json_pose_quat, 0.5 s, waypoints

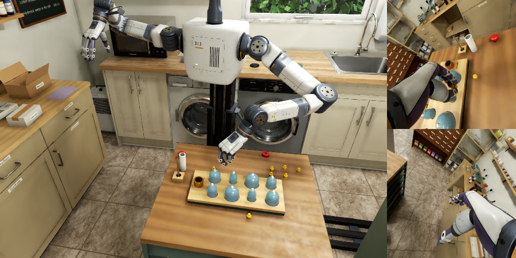R 378 -419 433, 0 0 -100, 100 0 0, 96, tips 15 -12 123, 21 106 124, 4 106 125, -13 107 122, -28 104 102. L 465 225 95, -1 0 -100, -75 66 0, 7, tips 15 -34 124, 25 -56 126, 6 -57 125, -9 -41 58, -21 -40 53. Base. Camera 1286 469 818, -75 -36 -55, -42 91 -2
{"right": {"position": [0.378, -0.419, 0.433], "rotation": [0.000, 0.707, 0.707, -0.001], "gripper": 0.096, "thumb": [0.015, -0.012, 0.123], "index": [0.021, 0.106, 0.124], "middle": [0.004, 0.106, 0.125], "ring": [-0.013, 0.107, 0.122], "little": [-0.028, 0.104, 0.102]}, "left": {"position": [0.465, 0.225, 0.095], "rotation": [0.002, 0.413, -0.911, -0.001], "gripper": 0.007, "thumb": [0.015, -0.034, 0.124], "index": [0.025, -0.056, 0.126], "middle": [0.006, -0.057, 0.125], "ring": [-0.009, -0.041, 0.058], "little": [-0.021, -0.040, 0.053]}, "base": [0.000, 0.000, 0.000]}

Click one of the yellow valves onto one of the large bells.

{"right": {"position": [0.379, -0.419, 0.432], "rotation": [0.000, 0.707, 0.707, 0.000]}, "left": {"position": [0.515, 0.193, 0.103], "rotation": [0.000, 0.428, -0.904, 0.002], "gripper": 0.000, "thumb": [0.017, -0.051, 0.118], "index": [0.022, -0.047, 0.122], "middle": [0.006, -0.049, 0.121], "ring": [-0.010, -0.043, 0.056], "little": [-0.021, -0.041, 0.052]}}
